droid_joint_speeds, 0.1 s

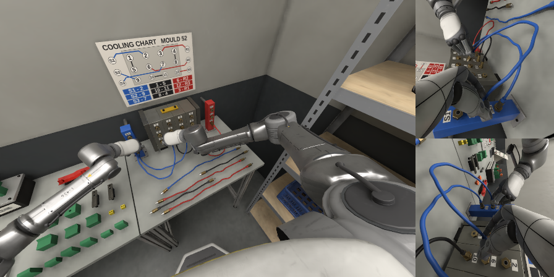R joints 59 40 -88 94 -5 -22 24, 700 2 139, 74 5 -67, 0 100 8, 0, tips 18 40 122, 19 62 124, 7 48 69, -12 46 61. L joints 32 46 -47 106 34 -42 -30, 698 195 131, 63 15 -76, -23 97 0, 0, tips 18 -40 122, 20 -62 124, 7 -48 69, -11 -45 61. Torso joints 874. Base. Camera 132 -25 713, 65 -22 -73, -32 -95 0

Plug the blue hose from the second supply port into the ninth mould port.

[0.00, -0.01, 0.00, -0.01, 0.00, 0.01, 0.00, 1.00, 0.000, 0.000, 0.000, 0.000, 0.000, 0.000, 0.000, 0.000, 0.000, 0.000, 0.000, 0.000, 0.01, 0.00, 0.00, -0.01, 0.01, 0.00, -0.01, 1.00, 0.001, -0.017, -0.002, 0.004, 0.015, -0.011, 0.000, 0.000, 0.000, 0.000, 0.000, 0.000, 0.000, 0.000, 0.000, 0.00]
